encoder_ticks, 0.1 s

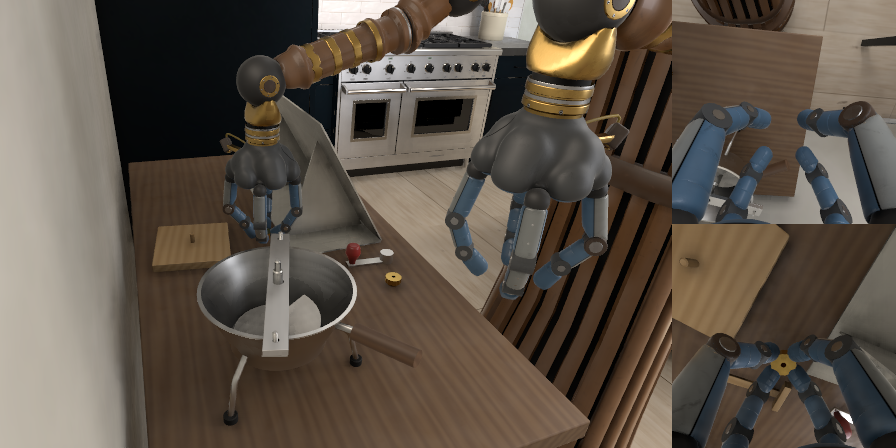R joints 12 8 -14 66 2 -74 -154, 570 -246 51, 0 0 -100, -90 43 0, 21, tips 0 -21 177, 20 0 176, 0 20 176, -20 0 176. L joints -7 -13 3 111 1 -98 -41, 438 221 218, 0 0 -100, -71 71 0, 49, tips 0 35 179, 34 0 179, 0 -34 179, -34 0 179. Torso joints 801. Camera 841 540 508, -42 -78 -47, -89 45 6
2186,2142,1888,2794,2074,1211,300,21,0,-21,177,20,0,176,0,20,176,-20,0,176,1966,1902,2085,3311,2057,931,1583,49,0,35,179,34,0,179,0,-34,179,-34,0,179,801

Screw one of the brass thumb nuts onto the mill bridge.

2186,2139,1887,2811,2073,1196,296,6,0,-7,168,-3,0,162,0,-1,163,2,0,163,1966,1901,2085,3311,2057,932,1583,49,0,35,179,34,0,179,0,-34,179,-35,0,179,801
